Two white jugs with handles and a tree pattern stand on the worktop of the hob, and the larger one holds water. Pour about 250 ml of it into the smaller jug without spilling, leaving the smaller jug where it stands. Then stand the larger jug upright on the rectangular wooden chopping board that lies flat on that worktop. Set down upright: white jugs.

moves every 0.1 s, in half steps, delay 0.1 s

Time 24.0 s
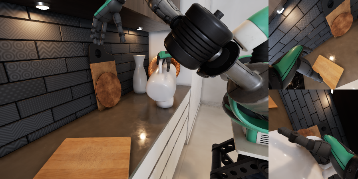C516 R537529471466580550407463497007t622516548i524539562m505536562r492532551l471527555e631542497 L475490389500600500586500448096t515512623i521394624m504394625r487393622l472396602e529496320

R510486505491492505500
R511478510487496506500
R512472511484498505500
R513472513483498503500e529496505
R513472513482500504500e529494505
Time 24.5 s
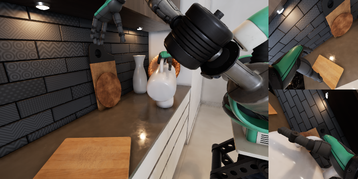C516 R538528474457580541411455494007t622516548i524539562m506536562r491532551l471527554e641544498 L475490389500600500586500448096t515512623i521394624m504394625r487393622l472396602e529496319

R514474515482500504500e526496505
R513476513482500502500e519500505
R508484514489500505500m500507503e515502502
R507486507490502504500e510496501
R506490501m500507503
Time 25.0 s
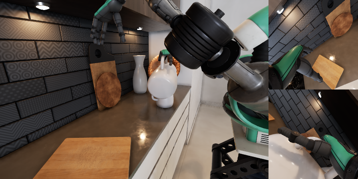C516 R540526478452582532413450499007t622516548i524539562m506536562r491532551l471527553e646543499 L475490389500600500586500448096t515512623i521394624m504394625r487393622l472396602e529495319

R506482499m500507503
hold
hold
R504496495500500500500m499503496
Rm499500492
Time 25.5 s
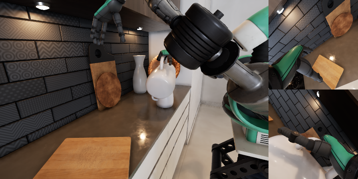C516 R540526479452582531414449500009t622516548i524539564m506541570r491532552l471527553e647544499 L475490389500600500586500448096t515512623i521394624m504394625r487393622l472396602e529496320

Rm499500492
hold
hold
Rm500502494
hold
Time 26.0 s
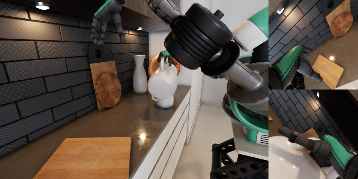C516 R540527479451581532414448499008t622516548i524538563m505539567r491532552l470527553e648544499 L475490389500600500586500448096t515512623i521394624m504394625r487393622l472396602e529496320

hold
R507484496
R507482496
R508478497495500496500
R508480497
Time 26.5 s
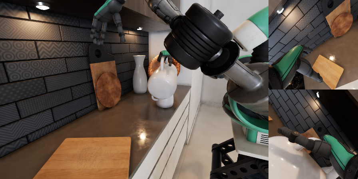C516 R540527479451581532414448499007t622516548i524538562m505538567r491532552l470527552e648544499 L475490389500600500586500448096t515512623i521394624m504394625r487393622l472396602e529496320

hold
R509476495496500493500
hold
hold
hold
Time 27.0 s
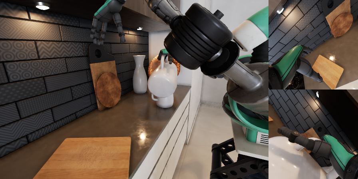C516 R540524479452582531414450500007t622516548i524538563m505538567r491532552l470527552e647543499 L475490389500600500586500448096t515512623i521394624m504394625r487393622l472396602e529496320

hold
R506488494495502496500
hold
hold
R500490493
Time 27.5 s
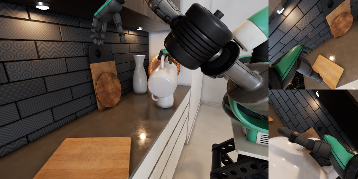C516 R540525479453583530413450501008t622516548i524538563m505538567r491532552l470527552e646543499 L475490389500600500586500448096t515512623i521394624m504394625r487393622l472396602e529496320

R492492491493500497500
R480498487492500498500
R473502484491500501500
R477500486489500502500
R487492494487500501500
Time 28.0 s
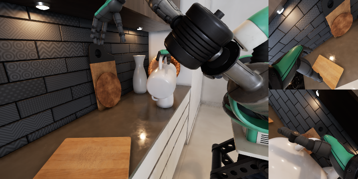C516 R536526477452583527414449503007t622516548i524538563m505538567r491532552l470527552e642545498 L475490389500600500586500448096t515512623i521394624m504394625r487393622l472396602e529496320

R500484500485500502500
R509480504486500504500
R513480506488500503500
R512480504488500500500
R509482504490500499500
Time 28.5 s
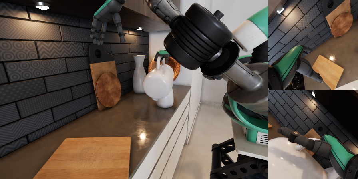C516 R534526478448583520416446507007t622516548i524538563m505538567r491532552l470527552e643546498 L475490389500600500586500448096t515512623i521394624m504394625r487393622l472396602e529496320

R507484500493500500500
R505486497494500499500
hold
hold
R507486496
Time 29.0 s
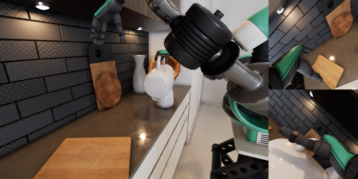C516 R534526479447583517417445509007t622516548i524538563m505538567r491532552l470527552e644546498 L475490389500600500586500448096t515512623i521394624m504394625r487393622l472396602e529496320

hold
hold
hold
hold
hold
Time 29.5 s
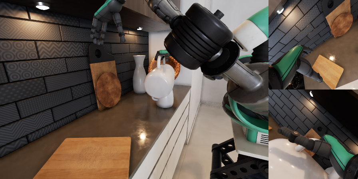C516 R534526479447583517417445509007t622516548i524538563m505538567r491532552l470527552e644546498 L475490389500600500586500448096t515512623i521394624m504394625r487393622l472396602e529496320

hold
hold
hold
R506486499494500499500
R506486501493500500500
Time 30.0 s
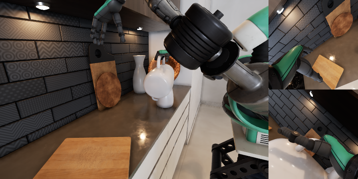C516 R534526479447583517417445509007t622516548i524538563m505538567r491532552l470527552e644546498 L475490389500600500586500448096t515512623i521394624m504394625r487393622l472396602e529496320

R507484507490500499500
R508482509488500500500
R509480511487500501500
R511480510486500504500
R512478509486500504500
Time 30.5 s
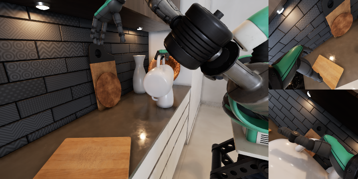C516 R534525481445583512418444512007t622516548i524538564m505538567r491532552l470527552e646547498 L475490389500600500586500448096t515512623i521394624m504394625r487393622l472396602e529496320

R513478506485500502500
R511480507487500501500
R510484505488500500500
R509486504491500501500
hold
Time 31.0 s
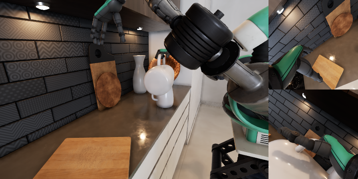C516 R535523483442581505420442517007t622516548i524538564m505538567r491532552l470527552e649547498 L475490389500600500586500448096t515512623i521394624m504394625r487393622l472396602e529496320

hold
hold
hold
hold
hold
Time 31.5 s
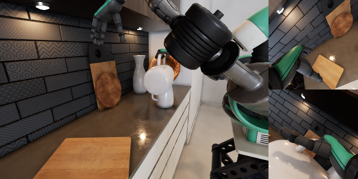C516 R536523484441581504421442517007t622516548i524538564m505538567r491532552l470527552e650547498 L475490389500600500586500448096t515512623i521394624m504394625r487393622l472396602e529496320

hold
hold
hold
hold
hold
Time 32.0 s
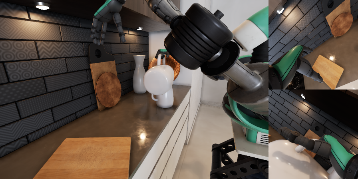C516 R536523484441581504421442517007t622516548i524538564m505538567r491532552l470527552e650547498 L475490389500600500586500448096t515512623i521394624m504394625r487393622l472396602e529496320

hold
hold
hold
hold
hold
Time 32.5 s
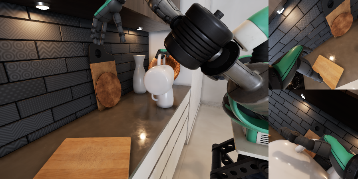C516 R536523484441581504421442517007t622516548i524538564m505538567r491532552l470527552e650547498 L475490389500600500586500448096t515512623i521394624m504394625r487393622l472396602e529496320

hold
hold
hold
hold
hold
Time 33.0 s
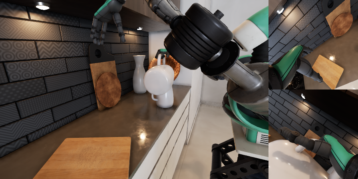C516 R536523484441581504421442517007t622516548i524538564m505538567r491532552l470527552e650547498 L475490389500600500586500448096t515512623i521394624m504394625r487393622l472396602e529496320

hold
R507486500493500500500
R509484504491498501500
R511482507
R511484507492500498500e511492503
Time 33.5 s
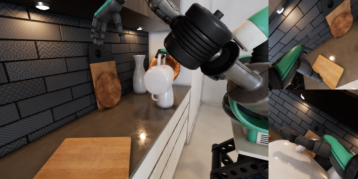C516 R536523484440580502421441518007t622516548i524538564m505538567r491532552l470527552e651547498 L475490389500600500586500448096t515512623i521394624m504394625r487393622l472396602e529496320

R508484502494500499500
R508486497
hold
hold
hold
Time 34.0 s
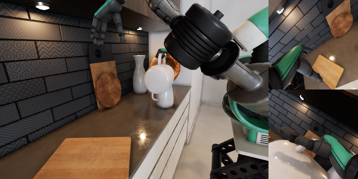C516 R537522486440580502421441518007t622516548i524537564m505538567r491532552l470527552e653546498 L475490389500600500586500448096t515512623i521394624m504394625r487393622l472396602e529496320

hold
hold
hold
hold
hold
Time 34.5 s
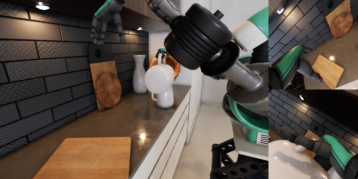C516 R537522485440580501421441518007t622516548i524537564m505538567r491532552l470527552e652546498 L475490389500600500586500448096t515512623i521394624m504394625r487393622l472396602e529496320

hold
hold
hold
hold
hold
